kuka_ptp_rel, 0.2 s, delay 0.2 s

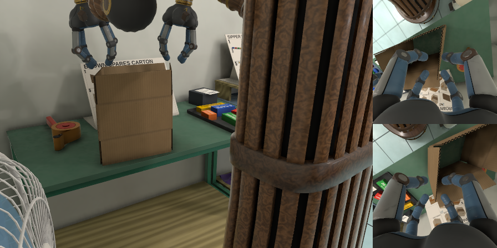R joints 51 -5 -61 115 4 -106 -4, 519 -101 1134, 9 16 -98, 96 24 13, 56, tips 0 -38 179, 38 0 179, 0 38 179, -38 0 179. L joints 18 9 -24 103 14 -115 -65, 560 168 1134, -9 -16 -98, -25 96 -13, 55, tips 0 37 178, 37 0 179, 0 -37 178, -37 0 179. Torso joints 763. Base. Camera -447 615 1296, 73 -59 -33, -62 -78 1

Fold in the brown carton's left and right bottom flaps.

R: PTP_REL {A1 0.17, A2 -1.19, A3 0.51, A4 -2.11, A5 -1.25, A6 2.65, A7 -0.51}
R: GRIP(56.2)
L: PTP_REL {A1 0.09, A2 -0.52, A3 0.09, A4 -1.96, A5 -0.45, A6 2.32, A7 -0.79}
L: GRIP(55.1)
